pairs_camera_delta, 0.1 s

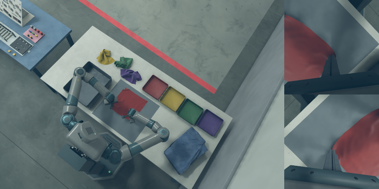R -103 253 2184, -5 34 94, -11 -94 33, 1. L -305 112 2227, -5 34 94, -97 22 -13, 1. Base. Camera 2976, 5 -34 -94

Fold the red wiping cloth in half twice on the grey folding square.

R: position x=+10 y=-22 z=-30 rotation rx=-0.5 ry=+2.8 rz=+7.8 grip=+1 | L: position x=+9 y=-21 z=-31 rotation rx=+0.4 ry=-2.8 rz=-7.5 grip=+1 | base forward=+0 left=+0 turn_left=+0.0
